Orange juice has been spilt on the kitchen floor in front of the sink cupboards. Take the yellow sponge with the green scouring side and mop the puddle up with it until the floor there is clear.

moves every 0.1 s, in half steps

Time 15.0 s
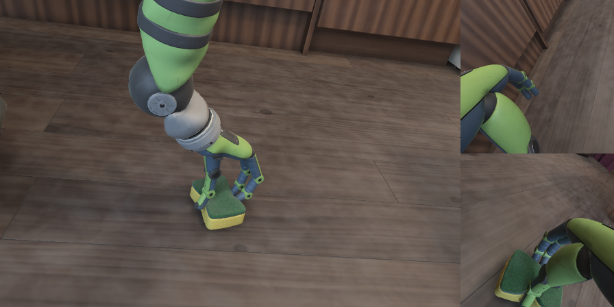C535 R511608368500600500591500541046t515510646i524571644m506571644e495460338 L467544484499600500432500426118t515527641i523390644m506390644e398409453

hold
Rt500502500i499498500m500498499
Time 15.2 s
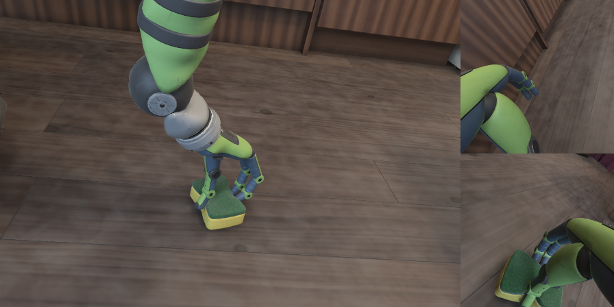C535 R511608368500600500591500541046t515510646i524571644m506571644e495460338 L467544484499600500432500426118t515527641i523390644m506390644e398409453

Rt500495500i500505501m500506500
Rt500486498i500515500m500515500
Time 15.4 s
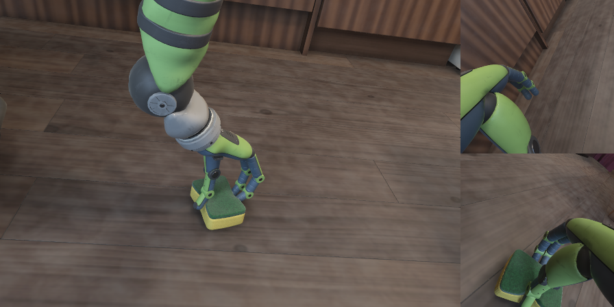C535 R511608368500600500591500541051t515507646i523573644m506573644e495460338 L467544484499600500432500426118t515527641i523390644m506390644e398409453

Rt500484497i500518499m500517499
Rt500487497i499514499m500513499
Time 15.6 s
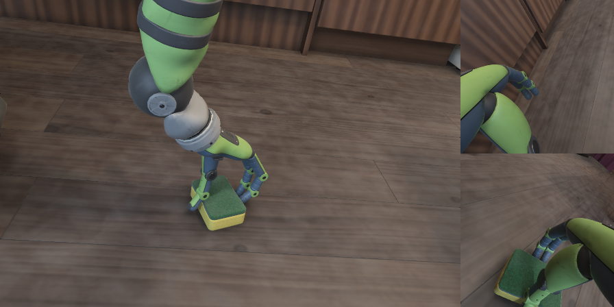C535 R511608368500600500591500541078t515494644i523588644m506587644e495460338 L467544484499600500432500426118t515527641i523390644m506390644e398409453

Rt500491498i500506500
Ri500501500m500502500
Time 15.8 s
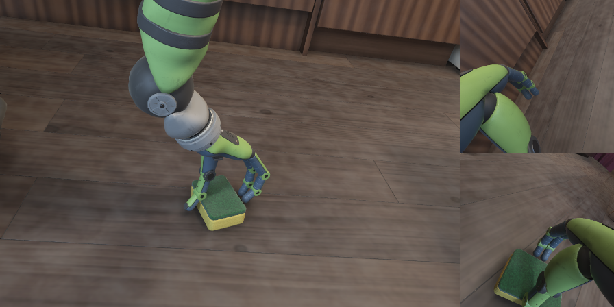C535 R511608368500600500591500541087t515489643i523591644m506591643e495460338 L467544484499600500432500426118t515527641i523390644m506390644e398409453

Rt500498500
R500488500t500502500
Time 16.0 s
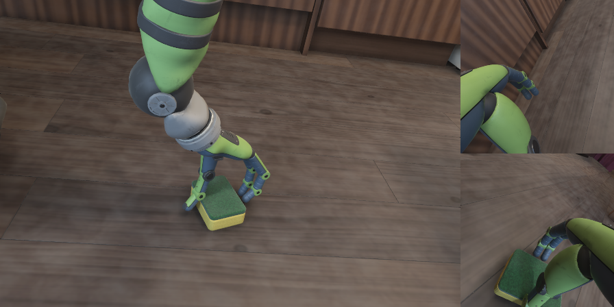C535 R511608368500600500591500541088t515488643i523590644m506591644e495460338 L467544484499600500432500426118t515527641i523390644m506390644e398409453

R498466500
R496438498
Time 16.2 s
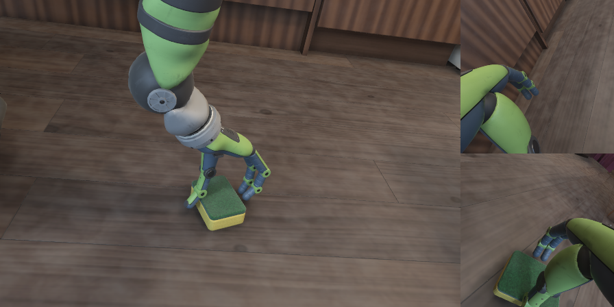C535 R511606368500600500591500541085t515491643i523590644m506591644e495459338 L467544484499600500432500426118t515527641i523390644m506390644e398409453

R490408497t500501500
R481386492
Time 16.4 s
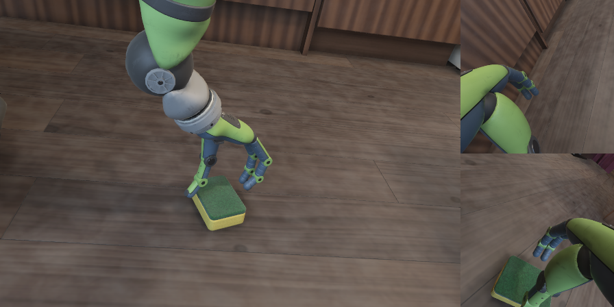C535 R510599368501600500591500541084t515492643i523590644m506591644e497453338 L467544484499600500432500426118t515527641i523390644m506390644e398409453

R466376486
R456380483
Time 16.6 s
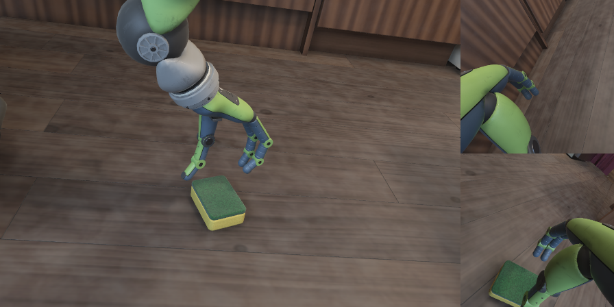C535 R509591367501600500591499540084t515492643i523590644m506591644e498444338 L467544484499600500432500426118t515527641i523390644m506390644e398409453

R451400482
R458424483
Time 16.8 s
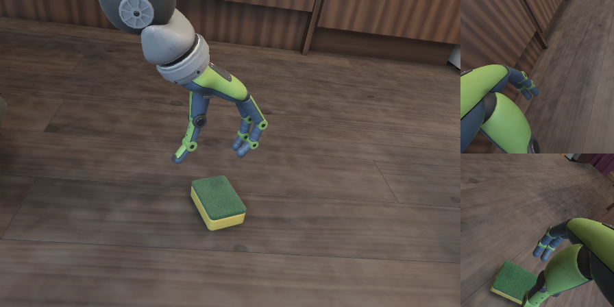C535 R504581366501600500591499541084t515492643i523590644m506591644e499436337 L467544484499600500432500426118t515527641i523390644m506390644e398409453

R471454489
hold
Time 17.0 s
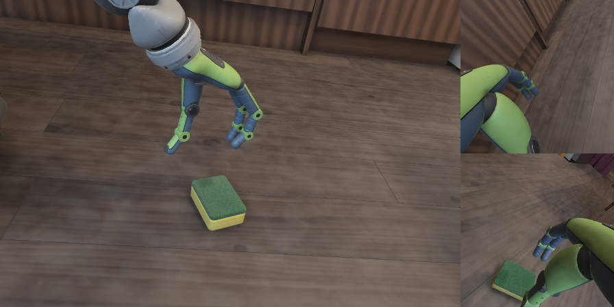C535 R502578365501600500591500541084t515492643i523590644m506591644e499432336 L467544484499600500432500426118t515527641i523390644m506390644e398409453

hold
hold
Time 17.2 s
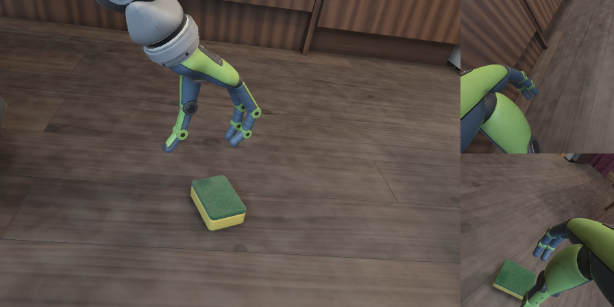C535 R501577365500600500591500541084t515492643i523590644m506591644e499431336 L467544484499600500432500426118t515527641i523390644m506390644e398409453

hold
hold
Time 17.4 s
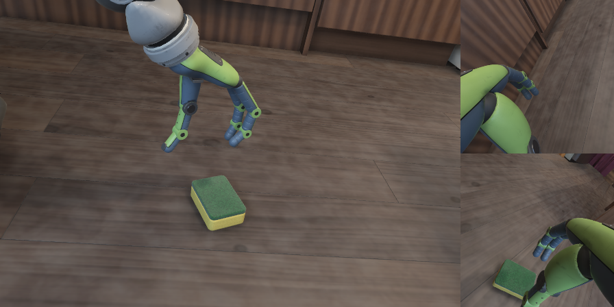C535 R501577365500600500591500541084t515492643i523590644m506591644e499431336 L467544484499600500432500426118t515527641i523390644m506390644e398409453

hold
hold
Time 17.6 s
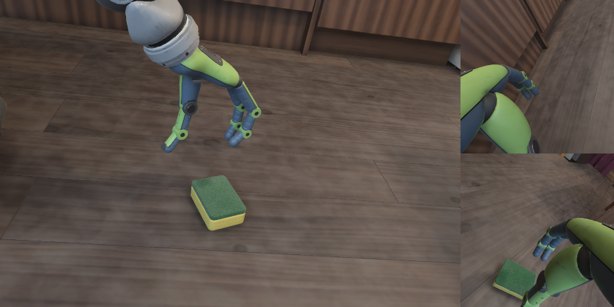C535 R501577365500600500591500541084t515492643i523590644m506591644e499431336 L467544484499600500432500426118t515527641i523390644m506390644e398409453

hold
hold
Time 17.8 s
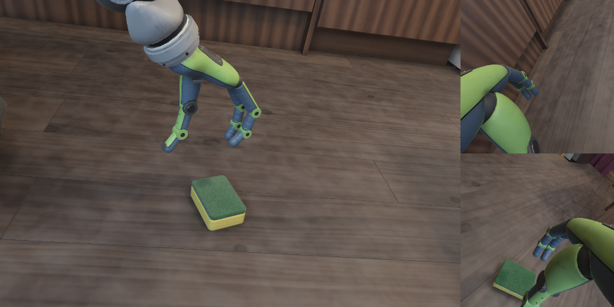C535 R501577365500600500591500541084t515492643i523590644m506591644e499431336 L467544484499600500432500426118t515527641i523390644m506390644e398409453

hold
hold
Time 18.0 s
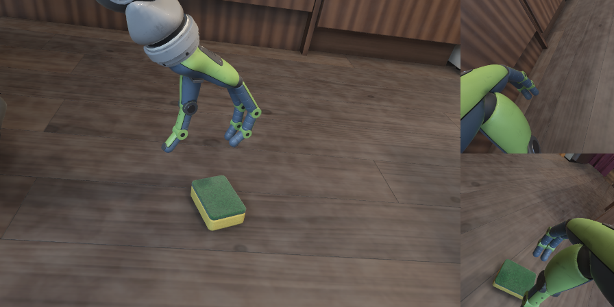C535 R501577365500600500591500541084t515492643i523590644m506591644e499431336 L467544484499600500432500426118t515527641i523390644m506390644e398409453

hold
hold
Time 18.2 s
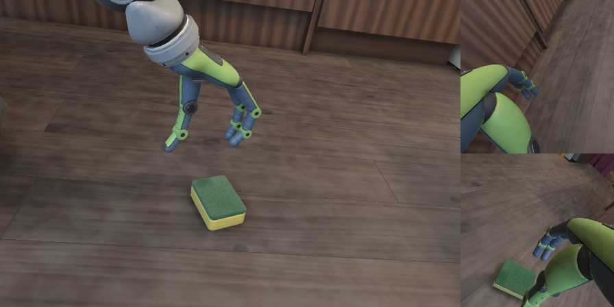C535 R501577365500600500591500541084t515492643i523590644m506591644e499431336 L467544484499600500432500426118t515527641i523390644m506390644e398409453

hold
hold
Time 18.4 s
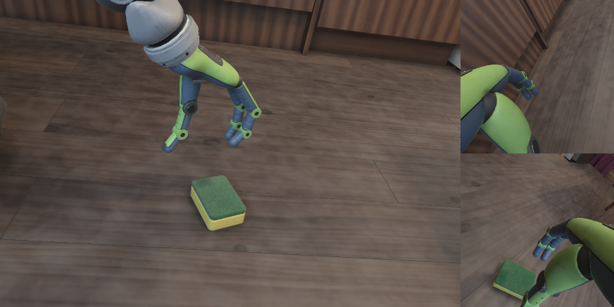C535 R501577365500600500591500541084t515492643i523590644m506591644e499431336 L467544484499600500432500426118t515527641i523390644m506390644e398409453

done
